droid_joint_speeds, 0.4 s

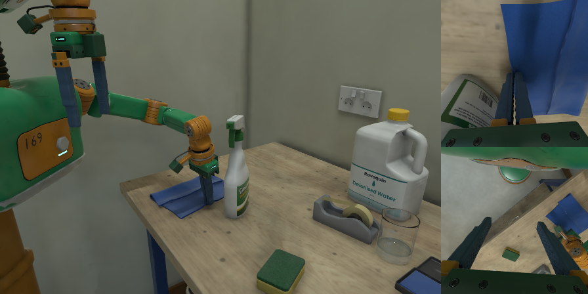R joints 151 7 -96 85 -30 97 -101, 228 8 331, 0 0 -100, 0 100 0, 80. L joints 56 54 -64 99 61 -94 95, 374 270 17, 5 16 -99, -82 57 5, 2. Torso joints 865. Camera 572 -469 462, -20 92 -35, 98 21 -2

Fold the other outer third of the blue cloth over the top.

[0.02, 0.01, 0.01, 0.03, 0.01, -0.01, 0.02, 0.00, -0.26, 0.95, 0.31, 0.86, 0.33, 0.51, 0.09, 1.00, 0.000]
